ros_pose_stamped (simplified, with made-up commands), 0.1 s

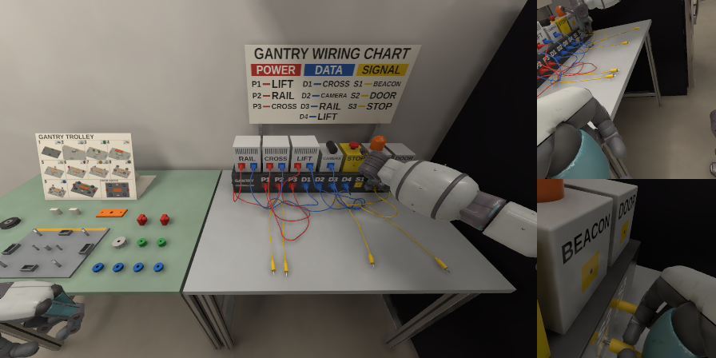R 860 -485 47, 38 1 -93, 2 -100 0, 0, tips 26 42 134, 27 69 137, 8 56 78. L 301 409 144, -22 -14 -97, -51 86 0, 12, tips 24 -35 133, 26 -81 136, 9 -54 93. Base. Head 0 37. Camera 204 0 603, 80 0 -60, 0 -100 0
right_pose: {position: {x: 0.8596, y: -0.4849, z: 0.0471}, orientation: {x: -0.981, y: -0.010, z: -0.191, w: 0.002}}
right_gripper: {position: 0.0003}
right_thumb: {thumb_x: 0.0255, thumb_y: 0.0421, thumb_z: 0.1340}
right_index: {index_x: 0.0270, index_y: 0.0693, index_z: 0.1366}
right_middle: {middle_x: 0.0084, middle_y: 0.0564, middle_z: 0.0777}
left_pose: {position: {x: 0.3010, y: 0.4088, z: 0.1443}, orientation: {x: 0.261, y: -0.956, z: 0.037, w: 0.126}}
left_gripper: {position: 0.0119}
left_thumb: {thumb_x: 0.0242, thumb_y: -0.0352, thumb_z: 0.1335}
left_index: {index_x: 0.0260, index_y: -0.0812, index_z: 0.1355}
left_middle: {middle_x: 0.0088, middle_y: -0.0540, middle_z: 0.0927}
base: {forward: 0.0000, left: 0.0000, turn_left: 0.000}
head: {pan: 0.000, tilt: 0.647}

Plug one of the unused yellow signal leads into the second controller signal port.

right_pose: {position: {x: 0.8605, y: -0.4842, z: 0.0471}, orientation: {x: -0.981, y: -0.011, z: -0.192, w: 0.002}}
right_gripper: {position: 0.0000}
right_thumb: {thumb_x: 0.0275, thumb_y: 0.0571, thumb_z: 0.1265}
right_index: {index_x: 0.0300, index_y: 0.0553, index_z: 0.1286}
right_middle: {middle_x: 0.0084, middle_y: 0.0561, middle_z: 0.0783}
left_pose: {position: {x: 0.3013, y: 0.4090, z: 0.1440}, orientation: {x: 0.261, y: -0.956, z: 0.037, w: 0.126}}
left_thumb: {thumb_x: 0.0241, thumb_y: -0.0353, thumb_z: 0.1335}
left_middle: {middle_x: 0.0088, middle_y: -0.0540, middle_z: 0.0928}
base: {forward: 0.0002, left: 0.0000, turn_left: 0.000}
head: {pan: -0.003, tilt: 0.647}
